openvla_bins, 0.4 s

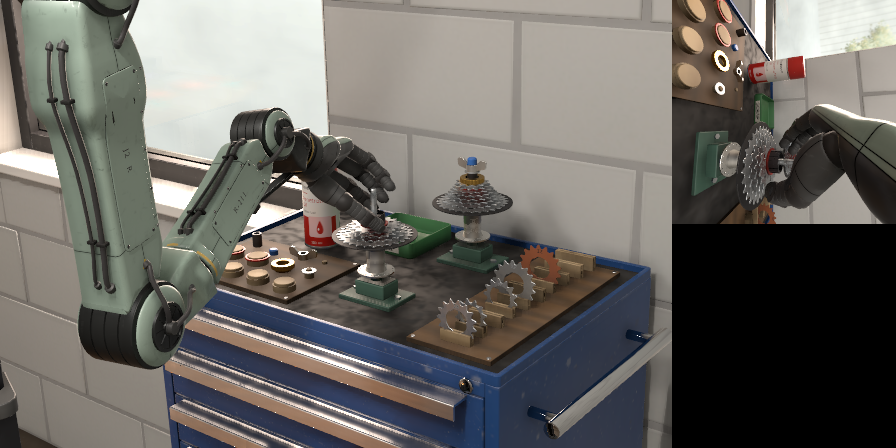R 56 -20 1635, 74 60 30, -1 -43 90, 60, tips 20 16 148, 27 95 150, 5 95 150, -16 96 145. Base. Camera 656, -5 -94 -33

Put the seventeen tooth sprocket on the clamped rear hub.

127 103 119 128 128 128 133 128 128 128 128 128 128 128 128 128 128 128 128 128 128 128
